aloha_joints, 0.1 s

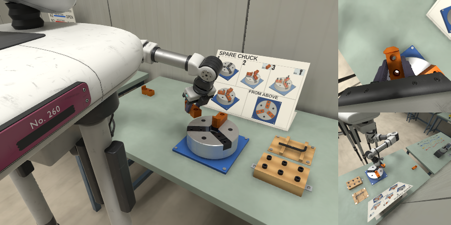R joints -23 112 86 120 85 106 -144, 621 -183 996, 31 35 -88, 75 -67 0, 35. Torso joints 609. Base. Camera -150 -406 1463, 79 33 -52, 36 -93 -4
[-0.403, 1.955, 1.495, 2.098, 1.484, 1.844, -2.506, 0.32, 0.609, 0.000, 0.000, 0.000]

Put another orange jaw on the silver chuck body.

[-0.267, 1.976, 1.498, 2.055, 1.428, 1.868, -2.579, 0.00, 0.609, 0.000, 0.000, 0.000]
